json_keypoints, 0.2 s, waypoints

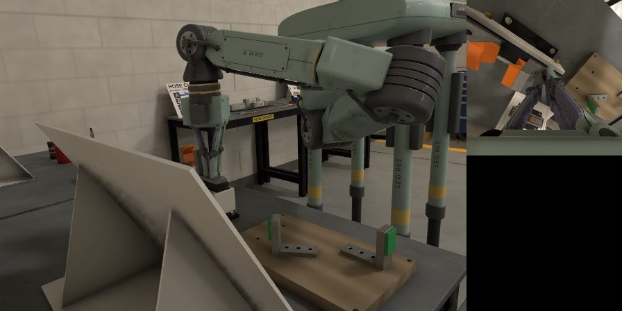R 568 -36 127, 0 0 -100, -57 82 0, 4. Base. Camera 934 523 315, -59 -77 -24, -78 62 -7
{"arm": {"points": [567.6, -35.9, 246.9, 574.7, -46.1, 126.9, 560.8, -25.9, 126.9]}, "base": [0.0, 0.0, 0.000]}

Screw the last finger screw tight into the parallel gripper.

{"arm": {"points": [567.7, -35.8, 246.9, 571.7, -45.2, 126.9, 564.0, -26.7, 126.9]}, "base": [-0.1, 0.1, 0.000]}
